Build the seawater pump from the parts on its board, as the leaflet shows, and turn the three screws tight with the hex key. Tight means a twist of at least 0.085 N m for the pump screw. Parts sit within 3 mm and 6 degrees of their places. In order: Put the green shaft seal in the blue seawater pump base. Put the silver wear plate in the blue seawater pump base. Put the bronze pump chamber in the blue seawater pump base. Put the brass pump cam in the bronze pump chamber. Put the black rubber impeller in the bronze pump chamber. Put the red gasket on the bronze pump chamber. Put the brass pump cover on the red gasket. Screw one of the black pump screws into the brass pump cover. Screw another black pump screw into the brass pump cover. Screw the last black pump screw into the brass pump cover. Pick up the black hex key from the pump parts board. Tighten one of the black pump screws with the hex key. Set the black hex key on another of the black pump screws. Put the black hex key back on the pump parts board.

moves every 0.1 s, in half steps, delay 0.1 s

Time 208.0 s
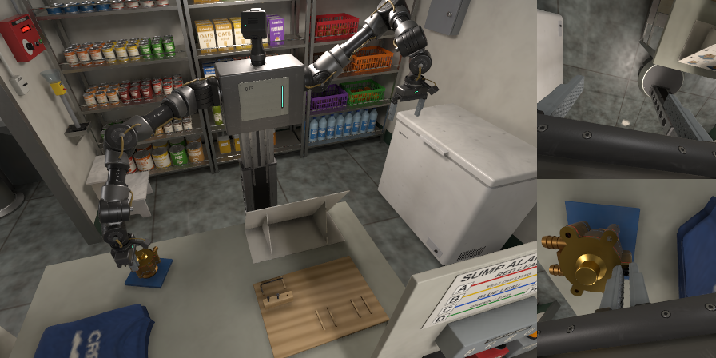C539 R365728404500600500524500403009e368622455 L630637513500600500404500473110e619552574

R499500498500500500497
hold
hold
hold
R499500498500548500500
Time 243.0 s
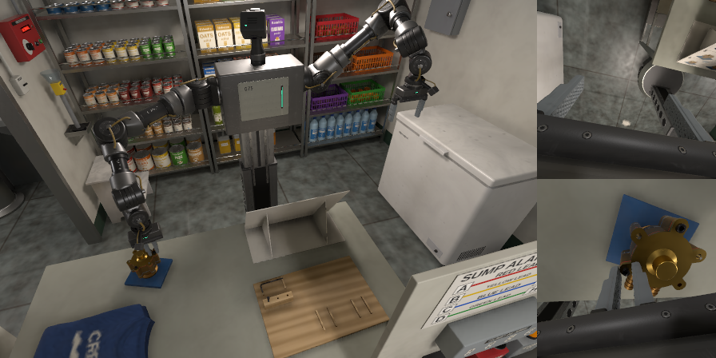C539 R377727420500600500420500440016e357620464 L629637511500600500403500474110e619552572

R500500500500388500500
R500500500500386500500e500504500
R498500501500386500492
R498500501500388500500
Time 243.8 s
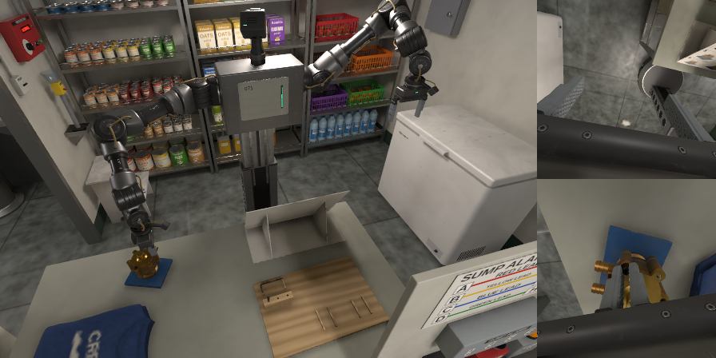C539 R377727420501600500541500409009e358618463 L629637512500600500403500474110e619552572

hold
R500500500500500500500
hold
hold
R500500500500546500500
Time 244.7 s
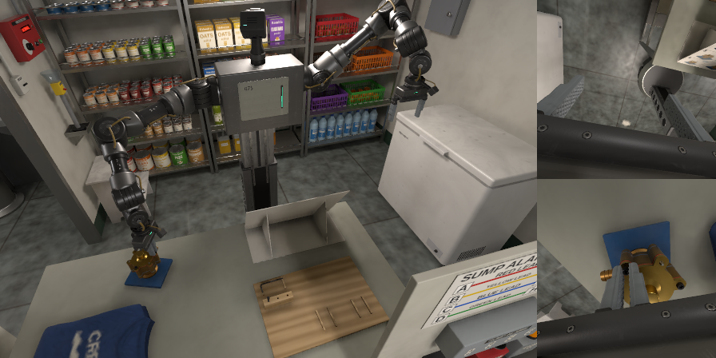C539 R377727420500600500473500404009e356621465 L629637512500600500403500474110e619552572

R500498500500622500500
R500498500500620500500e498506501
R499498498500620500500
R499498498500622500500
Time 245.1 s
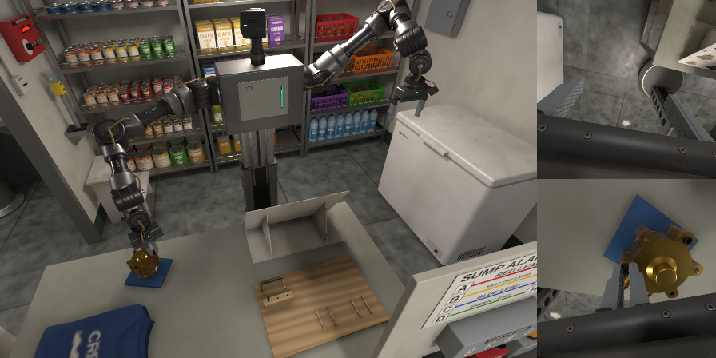C539 R377727420500600500410500456009e356623466 L629637512500600500403500474110e619551572

R499498498500620500500
R499498498500620500500
R499498498501620502500
R498498496501620502500
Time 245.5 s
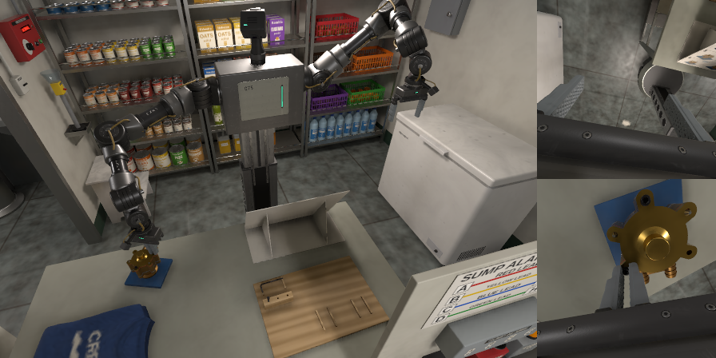C539 R377727420501600501407500536009e355626467 L629637512500600500403500474110e619552572

R497498497500622500500
R497498499498622501500e495506504
R497498499500622500500
R497498499501620502500
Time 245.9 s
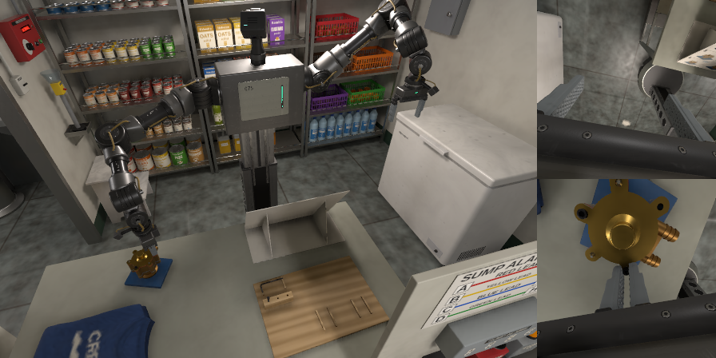C539 R377727420501600500464500593009e354628468 L629637512500600500403500474110e619552572

R497498499501620502500
R497498499501620502500
R497498499500622500500
R498498501500622500500e496506506
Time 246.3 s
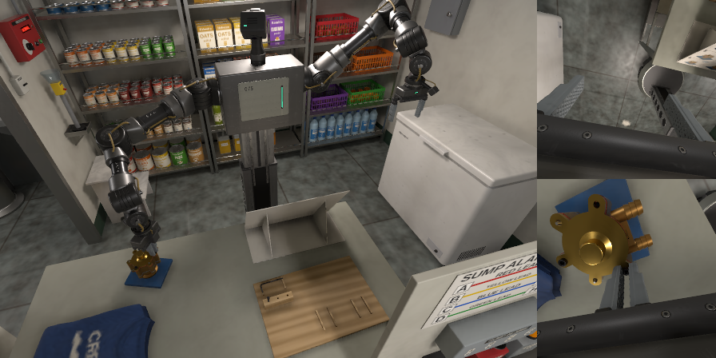C539 R377727420501600500545499589009e354631469 L629637511500600500403500474110e619552572

R498498501501622502500
R498498501501618502500
R498498501501620502500
R498498501500620500500
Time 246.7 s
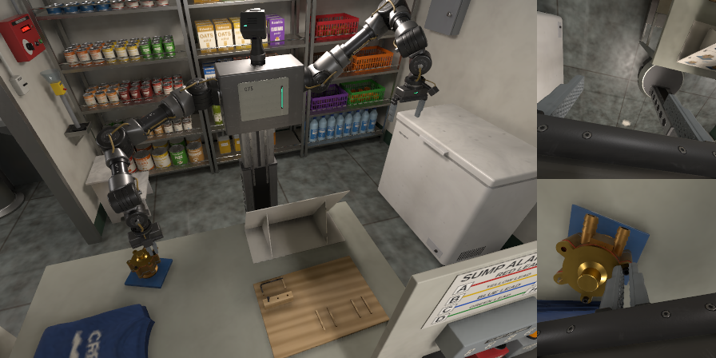C539 R377727420500600500593500537009e354632469 L629637511500600500403500474110e619552572

R498498501500622500500e499506503
R498498501500622500500
R498498501500612500507
R499500503500574500500
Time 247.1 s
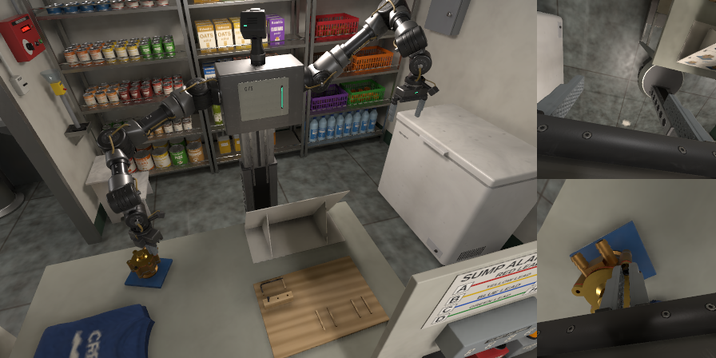C539 R377727420501600500590500456009e354634470 L629637511500600500403500474110e619552572

R501500502500524500500
R503500501500464500500
R502500499500416500500
R502500499500392500500
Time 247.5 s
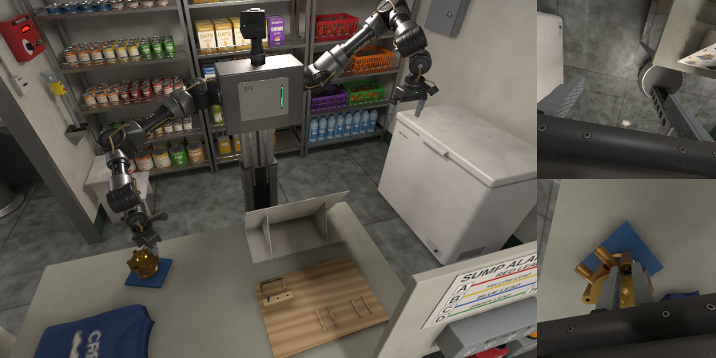C539 R377727420500600500592500460016e354634470 L629637512500600500403500474110e619552572

R500500500500386500500e500484496
R501500502500386500500
R498498501500386500500
R500500500500388500500
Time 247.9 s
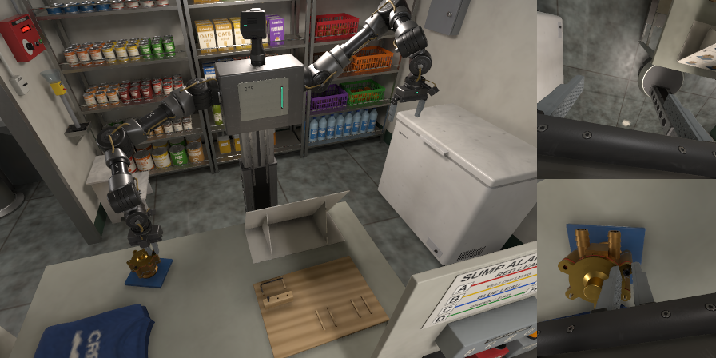C539 R377727420500600500593500536016e354632469 L629637511500600500403500474110e619552572

R500500500500388500500
R500500500500386500500
R500500500500386500500
R501500502500388500500e502484495
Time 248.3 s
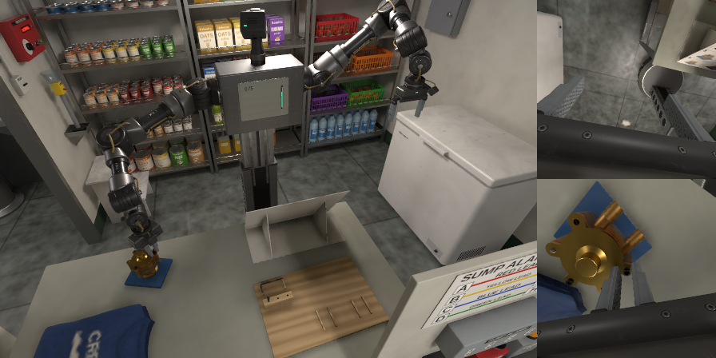C539 R377728420500600501541499591016e354631469 L629637511500600500403500474110e619552572

R501500502500388500500
R500498500500388500500
R500500500499386498500
R500500500499388498500
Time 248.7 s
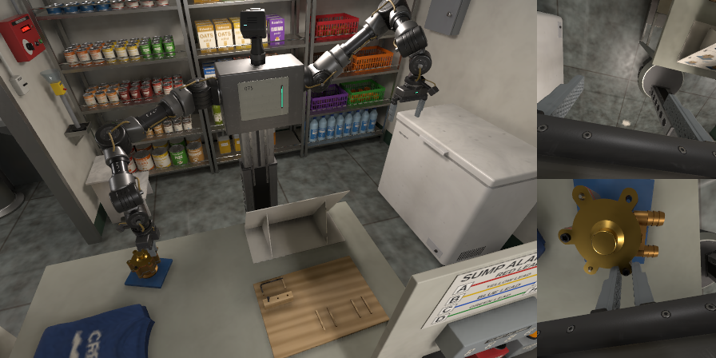C539 R377728420500600501465500594016e355628468 L629637512500600500403500474110e619552572

R498500501500388500500
R500498500498388501500
R500498500500388500500e501484497
R500498500500386500500
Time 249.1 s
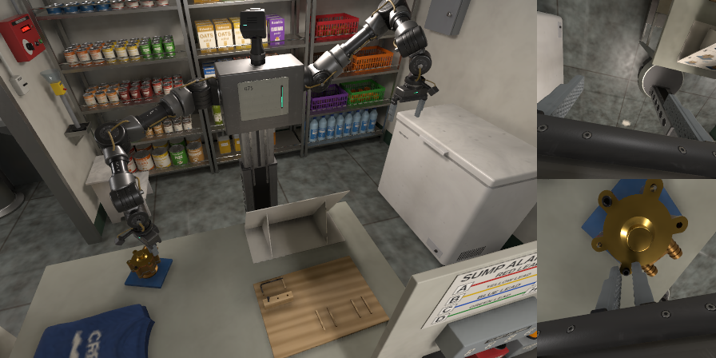C539 R377727420500600500414500551016e355627467 L629637511500600500403500474110e619552572

R500500500500388500500
R500500500500388500500
R500500500500388500500
R500500500499388498500e505484491
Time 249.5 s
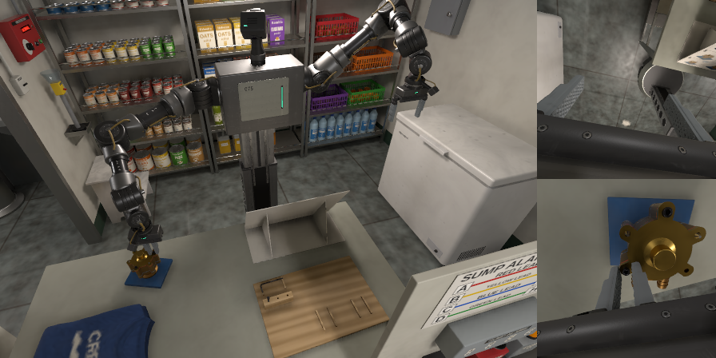C539 R377727420500600500403500476016e355625466 L629637512500600500403500474110e619552572

R500500500499388498500
R500500500500386500500
R501500502500388500500
R500498500500388500500
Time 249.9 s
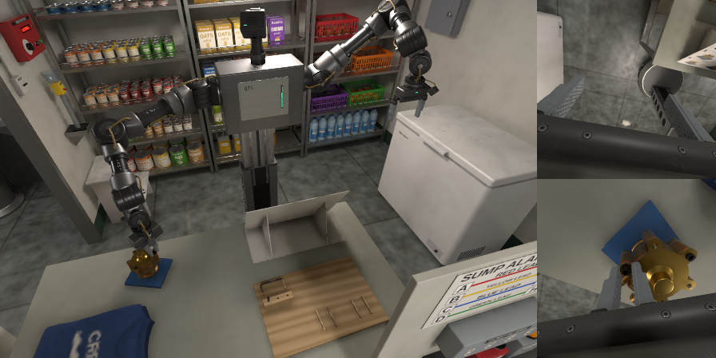C539 R377728420500600500457500410016e356621465 L629637512500600500403500474110e619552572

R500500500500388500492
R500500500500388500500
R500500500500394500500
R500500500500430500500
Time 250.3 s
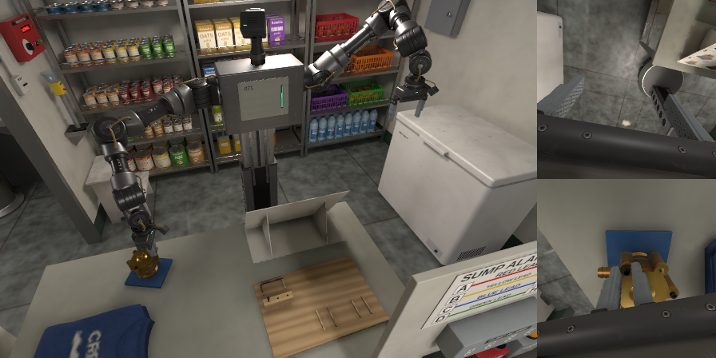C539 R377728420500600500531500405009e357619464 L629637511500600500403500474110e619552572

hold
R500500500500494500500
R500500500500500500497
hold
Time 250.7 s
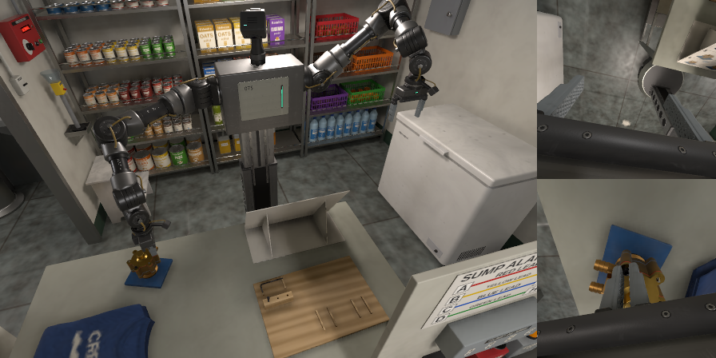C539 R377728420500600500543500410009e357619464 L629637512500600500403500474110e619552572

hold
hold
R500500500500544500500e500500500
R500500500500586500500
R500500500500610500500
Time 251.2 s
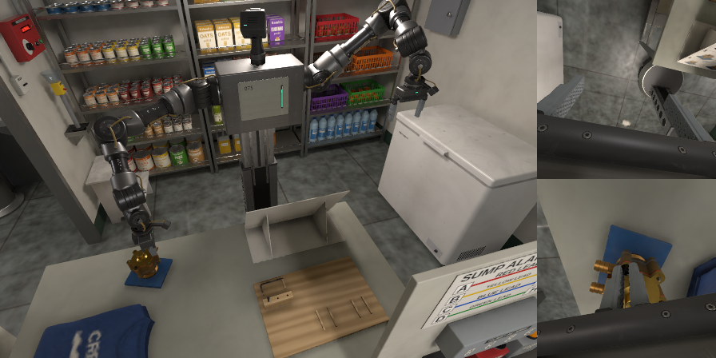C539 R377728420500600500526500403009e357619464 L629637512500600500403500474110e619552572

R500500500500612500500
R500500500500614500500
R500500500500612500500
R500500500500612500500e497506503
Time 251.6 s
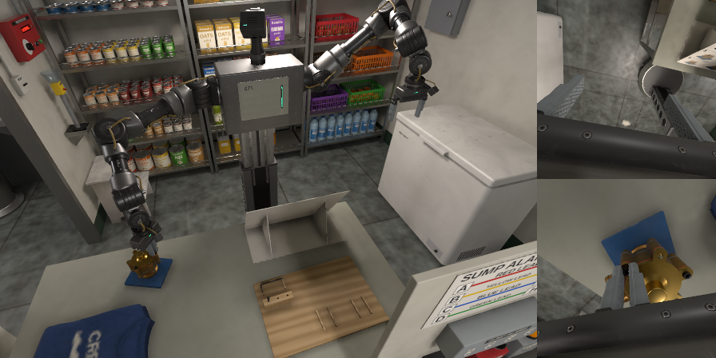C539 R377728420500600500451500413009e356622465 L629637512500600500403500474110e619552572

R500500500500612500500
R500498500500612500500
R500498500500614500500
R500498500500612500500
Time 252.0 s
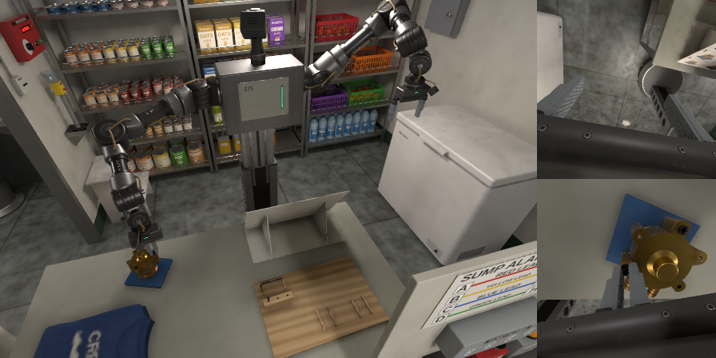C539 R377728420500600500407500463009e356624466 L629637512500600500403500474110e619552572

R500498500500612500500
R500498500500614500500
R500498500501614502500
R500498500501612502500e498506505
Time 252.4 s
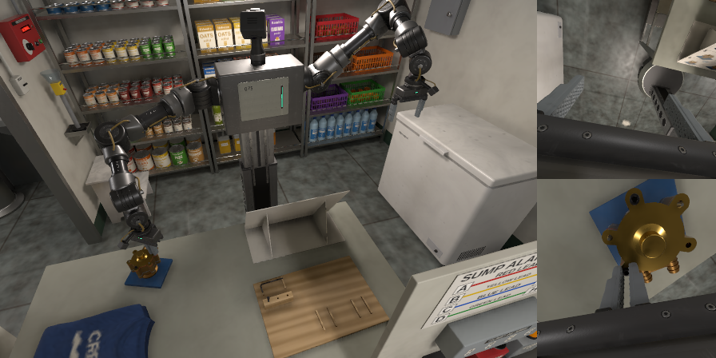C539 R377728420501600500408500539009e355626467 L629637511500600500403500474110e619552572

R500498500500612500500
R500498500500614500500
R500498500500612500500
R500498500501612502500
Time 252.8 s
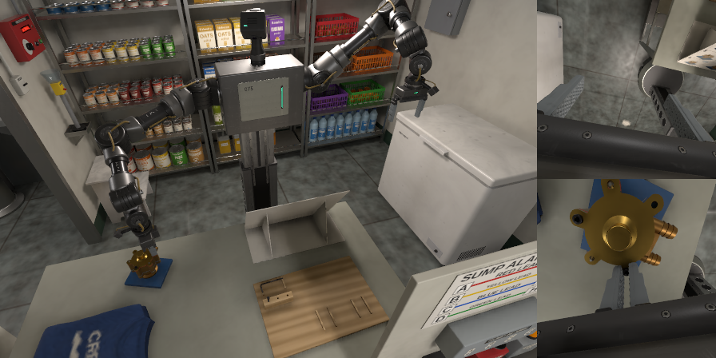C539 R377728420501600500462500593009e354628468 L629637511500600500403500474110e619552572

R500498500501614502500e501504502
R500498500500614500500
R500498500500612500500
R500498500500612500500
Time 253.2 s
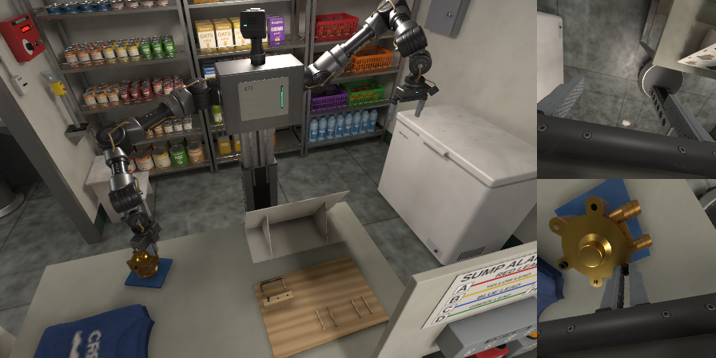C539 R377728420500600500547500588009e354631469 L629637511500600500403500474110e619552572

R500498500500614500500
R500498500500612500500
R500498500500612500500e499504503
R500498500500612500500
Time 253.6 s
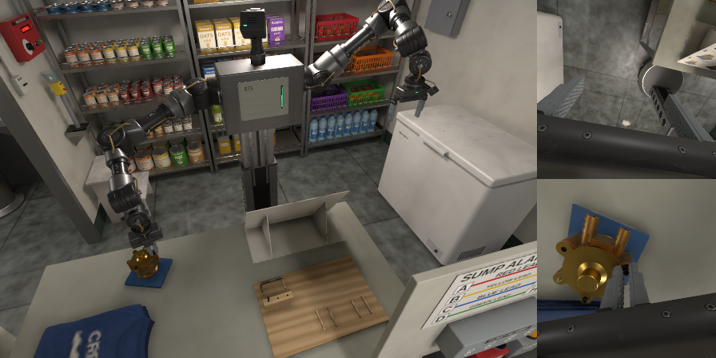C539 R377728420500600500595499530009e354633470 L629637511500600500403500474110e619552572

R500498500500614500500
R500498500500612500500
R500498500500606500507
R500500500500570500500
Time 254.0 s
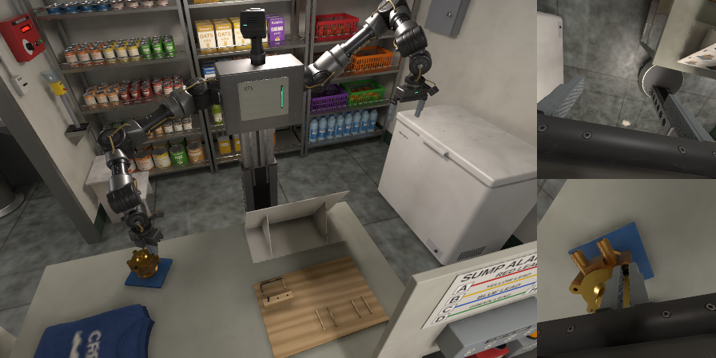C539 R377728420500600500589500455009e354635470 L629637511500600500403500474110e619552572

R500502500500522500500
R501502502500462500500
R500500500500416500500e500488496
R500500500500394500500
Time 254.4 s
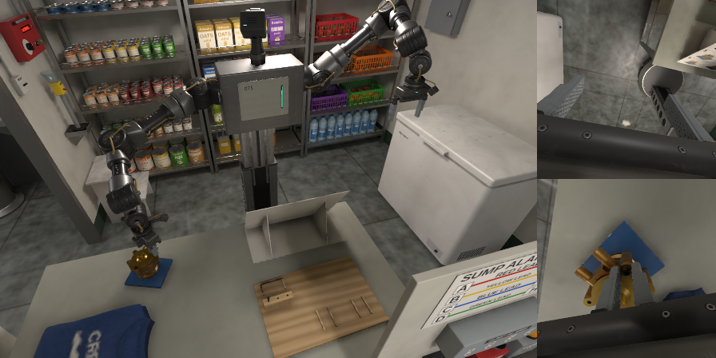C539 R377728420500600500588500452016e354634470 L629637512500600500403500474110e619552572

R500500500500388500500
R501500502500386500500
R500500500498386501500
R500500500500388500500
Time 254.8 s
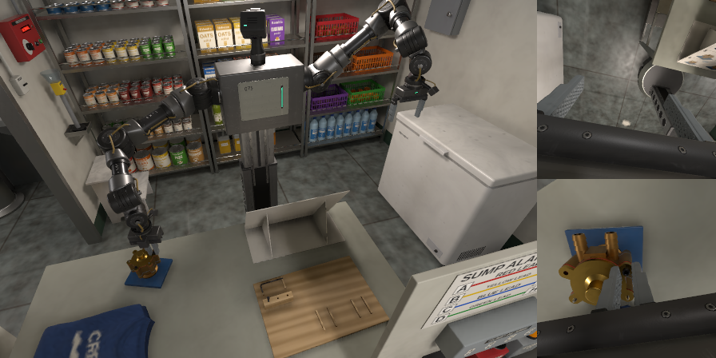C539 R377728420500600500599500517016e354633470 L629637512500600500403500474110e619552572

R500500500500388500500e503486492
R500500500500386500500
R500500500500386500500
R500500500500388500500
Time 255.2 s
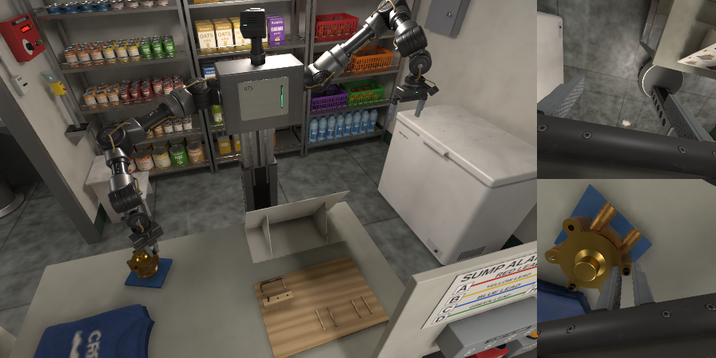C539 R377728420500600500558500581016e354631469 L629637511500600500403500474110e619552572

R500500500500388500500
R500500500500388500500
R500500500500386500500e502484495
R502500499500386500500
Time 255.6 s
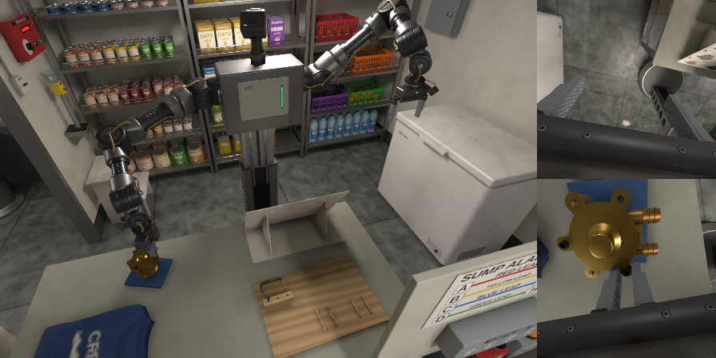C539 R377728420500600500485500599016e355629468 L629637512500600500403500474110e619552572

R500500500500388500500
R501500502500388500500
R498500501500388500500
R500500500499386498500
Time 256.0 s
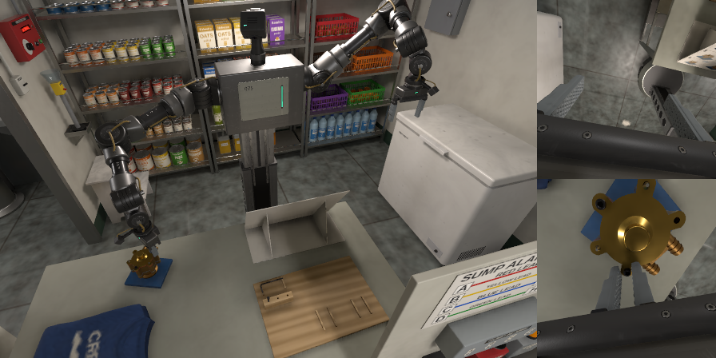C539 R377728420500600500414500551016e355626467 L629637512500600500403500474110e619552572

R500500500499386498500
R498500501500390500500e504482494
R500500500500390500500
R500500500500388500500
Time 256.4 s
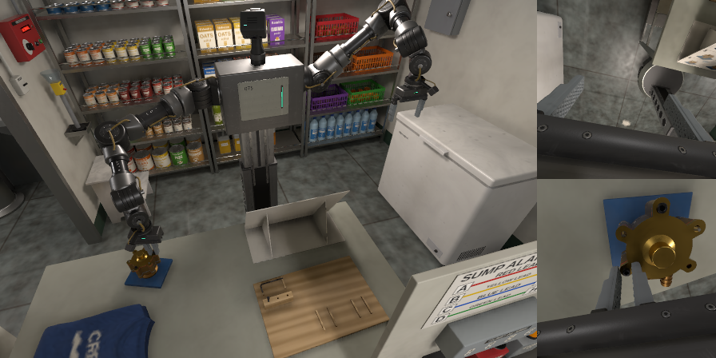C539 R377728420500600500403500476016e356624466 L629637512500600500403500474110e619552572

R500500500500388500500
R500500500500386500500
R500500500500386500500
R500498500500386500500
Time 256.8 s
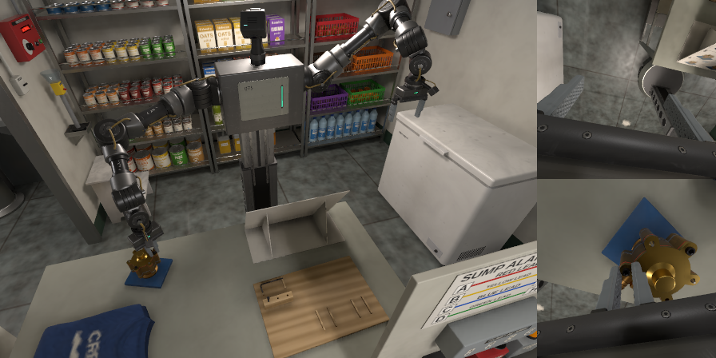C539 R377728420500600500439500421016e356622465 L629637511500600500403500474110e619552572

R502500499500386500492
R500500500500386500500e506484493
R500500500500394500500
R500500500500430500500
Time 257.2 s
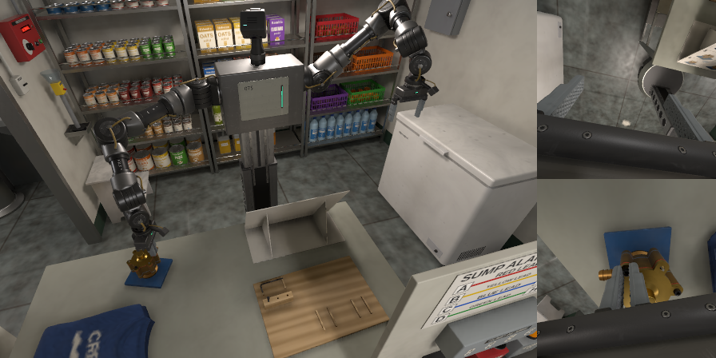C539 R377728420500600500523500403009e358619464 L629637512500600500403500474110e619552572

hold
hold
R500500500500500500500
hold
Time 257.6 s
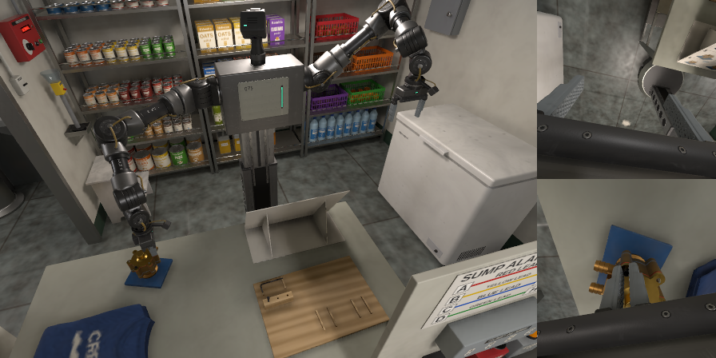C539 R377728420500600500543500410009e358619463 L629637512500600500403500474110e619552572

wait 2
R500500500500546500500
R500500500500592500500
R500500500500618500500
R500500500500620500500e496508506
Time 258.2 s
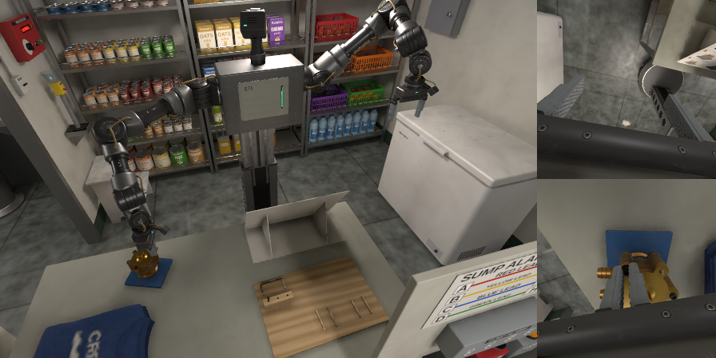C539 R377728420500600500494500400009e357621464 L629637511500600500403500474110e619552572

R500500500500620500500
R500500500500620500500
R500500500500620500500
R500500500500622500500
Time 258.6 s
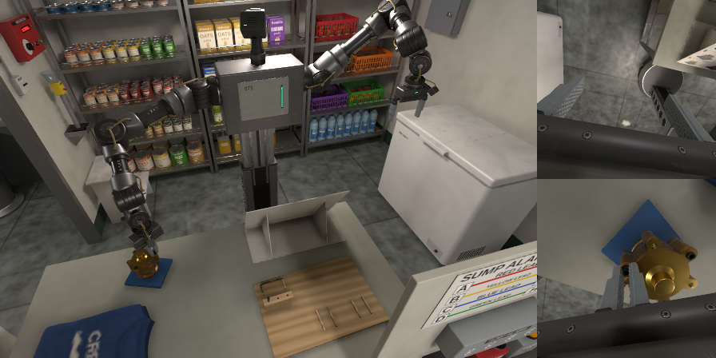C539 R377728420500600500422500437009e356623465 L629637511500600500403500474110e619552572

R500500500500620500500
R500498500500620500500
R500498500500620500500e497506503
R500498500500620500500
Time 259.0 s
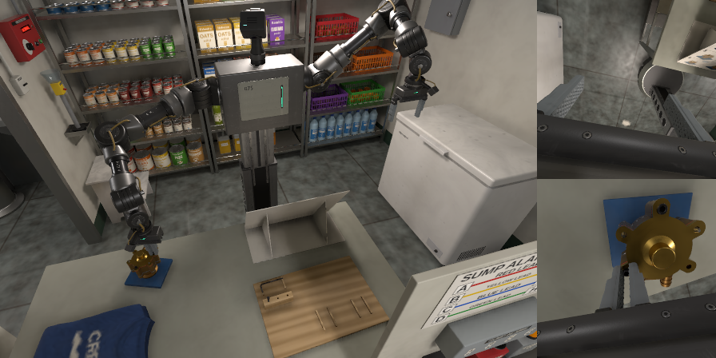C539 R377728420500600501400500505009e356625466 L629637511500600500403500474110e619552572

R500498500498622501500
R500498500500622500500
R500498500500622500500
R500500500500620500500
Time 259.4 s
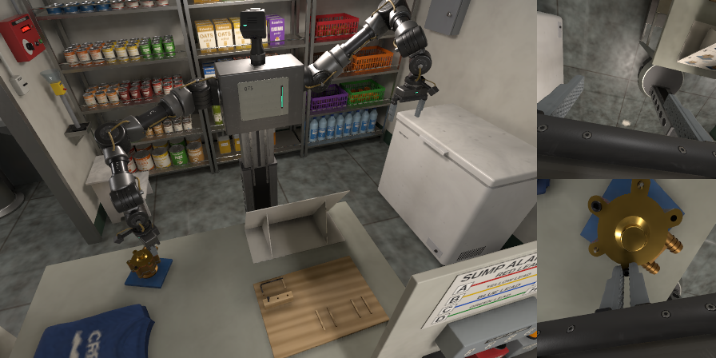C539 R377728420500600500437500577009e355627467 L629637512500600500403500474110e619552572

R500500500500620500500
R500500500500622500500e500504500
R502500499500622500500
R502500499500620500500
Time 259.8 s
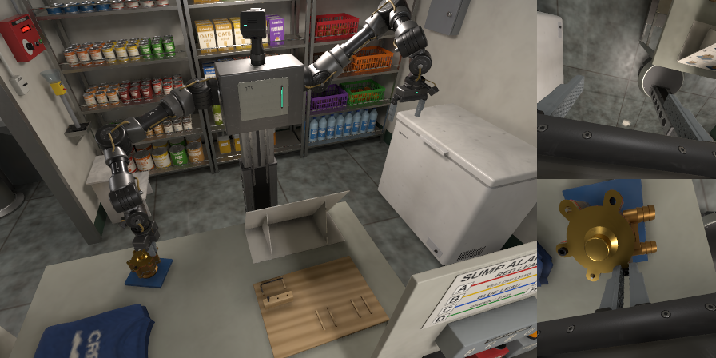C539 R377728420500600500515500599009e354629468 L629637512500600500403500474110e619552572

R502500499500622500500
R500500500500620500500
R500500500500622500500
R500500500500620500500
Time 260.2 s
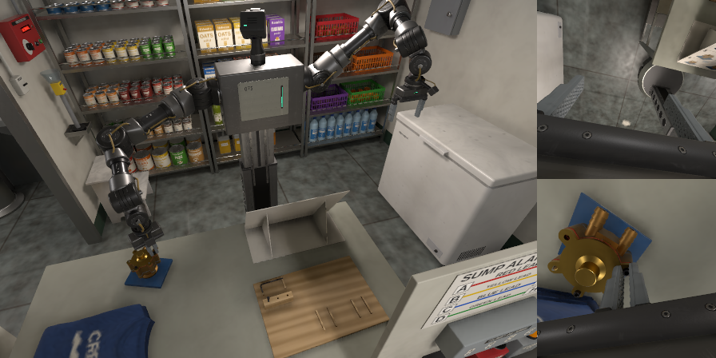C539 R377728420500600500589500546009e354632469 L629637512500600500403500474110e619552572

R500500500500620500500
R500500500499620498500e499508503
R500500500499620498500
R500500500500614500507
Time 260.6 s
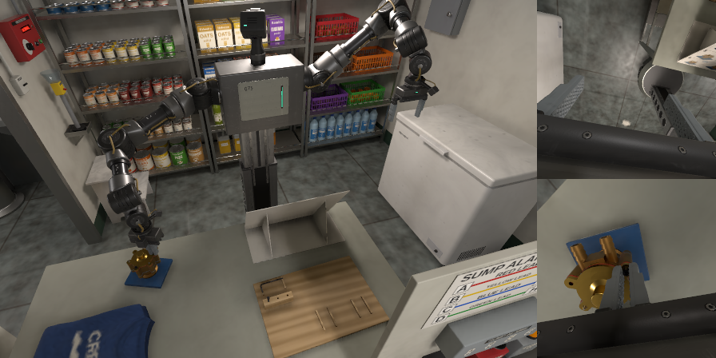C539 R377728420500600500597500476009e354634470 L629637512500600500403500474110e619552572

R500498500500576500500
R499498498500526500500
R498498501500462500500
R500500500500416500500
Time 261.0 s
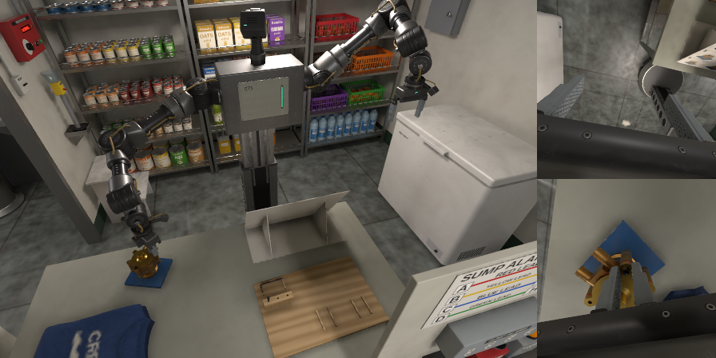C539 R377728420500600500584500446016e354635470 L629637512500600500403500474110e619552572

R500500500500392500500e500486496
R500500500500388500500
R500498500500388500500
R501500502500386500500
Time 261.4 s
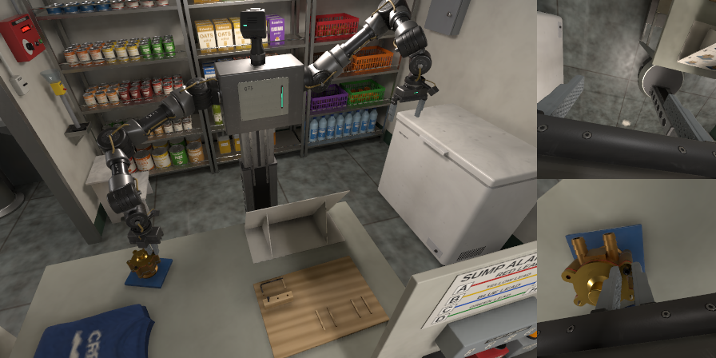C539 R377728420500600500598500518016e354633470 L629637512500600500403500474110e619552572

R500500500500386500500
R500500500500388500500
R500498500500388500500e500482496
R501500502500388500500
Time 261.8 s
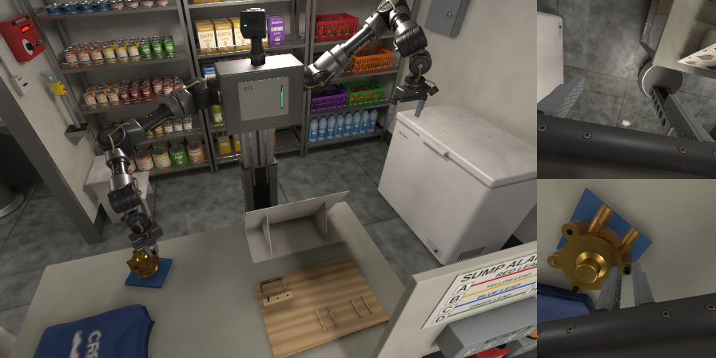C539 R377728420500600500557500582016e354631469 L629637512500600500403500474110e619552572

R500498500500386500500
R500500500500388500500
R500500500500388500500
R500500500500388500500
